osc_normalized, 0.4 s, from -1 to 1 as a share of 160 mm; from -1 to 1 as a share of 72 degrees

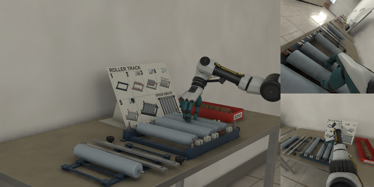R 557 -293 83, 1 2 -100, 40 92 2, 45, tips 15 17 124, 24 77 125, 7 77 125, -10 40 66, -21 39 60. Base. Camera 348 1508 532, 24 -95 -19, -97 -25 5

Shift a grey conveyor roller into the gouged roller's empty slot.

[-0.002, 0.002, -0.105, 0.013, -0.004, 0.000, 0.05, 0.000, 0.000, 0.000, 0.000, 0.000, 0.000, 0.000, 0.000, 0.000, 0.000, 0.000, 0.000, 0.000, 0.000, 0.000, 0.000, 0.000, 0.000]
